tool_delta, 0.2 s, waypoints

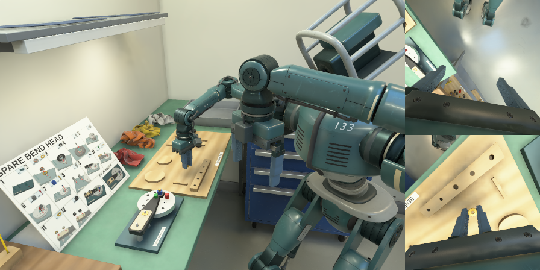R -87 600 990, 0 100 -1, -63 -1 -77, 18. L 102 335 529, 0 100 0, 53 0 -85, 110. Base. Camera 662, -2 43 90, 100 4 0

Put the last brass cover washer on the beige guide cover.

R517549487500500500482 L499500500 B500500500
